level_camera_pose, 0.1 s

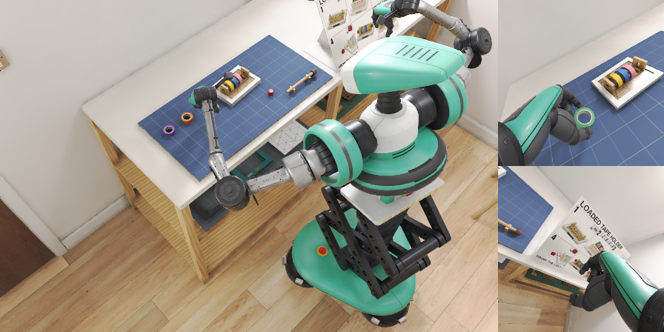R 450 1073 1300, 18 98 11, -51 -1 86, 28, tips 15 17 125, 15 76 125, 6 44 74, -10 40 66, -21 39 59. L -165 1228 1088, 26 95 15, 61 -5 -79, 24, tips 15 -18 124, 16 -71 126, 6 -43 68, -10 -40 60, -21 -40 54. Base. Camera 2105, -2 83 56, 100 2 0
R613768575518598511449499586028t500500500i500500500m500500500r500500500l500500500 L459807522526595515561495421024t500500500i500500500m500500500r500500500l500500500 B500500500

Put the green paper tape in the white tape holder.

Rm500500499l501500500 L464804531512599504563495423009t501486498i502514497m500500498r500500498l500500499
